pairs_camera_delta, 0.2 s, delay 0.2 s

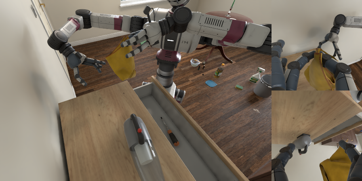R -235 -75 738, 63 73 28, 47 -64 61, 100, tips 0 -60 145, 23 102 129, 0 58 147, -23 103 129. L -42 -199 568, -94 32 13, -11 -64 76, 0, tips 0 8 145, 23 -77 145, 0 -7 148, -23 -78 145. Camera 826, 0 -69 -73

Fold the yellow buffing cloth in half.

R: position x=+0 y=+0 z=+0 grip=+1 thumb thumb_x=+0 thumb_y=+0 thumb_z=+0 index index_x=+0 index_y=-1 index_z=+0 middle middle_x=+0 middle_y=+0 middle_z=+0 ring ring_x=+0 ring_y=-1 ring_z=+0 | L: position x=-4 y=-18 z=-52 rotation rx=+6.4 ry=-3.2 rz=-4.3 thumb thumb_x=+0 thumb_y=-28 thumb_z=-17 index index_x=+0 index_y=-1 index_z=+0 middle middle_x=+0 middle_y=+43 middle_z=-33 ring ring_x=+0 ring_y=+0 ring_z=+0
